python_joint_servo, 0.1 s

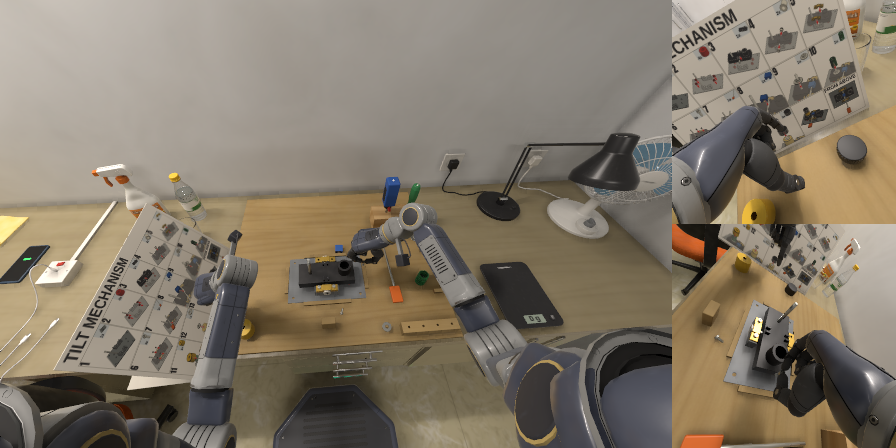R joints 37 33 -53 80 57 -81 -59, 485 -116 124, -1 -1 -100, 25 97 -1, 0, tips 18 35 107, 19 55 108, 6 45 65, -10 42 58, -22 42 52. L joints 6 5 -12 97 -38 -91 97, 441 299 104, 26 1 -97, 1 -100 0, 55, tips 16 1 124, 15 -95 126, 6 -43 74, -10 -40 66, -21 -39 60. Torso joints 672. Base. Head -4 50. Camera 110 -6 759, 64 -5 -77, -7 -100 0
right.servo_j([0.654, 0.572, -0.929, 1.395, 1.003, -1.414, -1.033])
right.gripper.move(0.000)
right.move_thumb(0.018, 0.035, 0.107)
right.move_index(0.019, 0.055, 0.108)
right.move_middle(0.006, 0.045, 0.065)
right.move_ring(-0.010, 0.042, 0.058)
right.move_little(-0.022, 0.042, 0.052)
left.servo_j([0.111, 0.080, -0.211, 1.692, -0.656, -1.588, 1.696])
left.gripper.move(0.055)
left.move_thumb(0.016, 0.001, 0.124)
left.move_index(0.015, -0.095, 0.126)
left.move_middle(0.006, -0.043, 0.074)
left.move_ring(-0.010, -0.040, 0.066)
left.move_little(-0.021, -0.039, 0.060)
torso.move(0.672)
base.move(0.000, 0.000, 0.000)
head.move(-0.074, 0.871)

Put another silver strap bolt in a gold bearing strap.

right.servo_j([0.480, 0.664, -0.899, 1.276, 1.027, -1.322, -0.963])
right.move_thumb(0.018, 0.038, 0.105)
right.move_index(0.020, 0.051, 0.106)
right.move_middle(0.006, 0.044, 0.065)
left.servo_j([0.111, 0.079, -0.211, 1.693, -0.655, -1.588, 1.695])
left.move_middle(0.006, -0.044, 0.073)
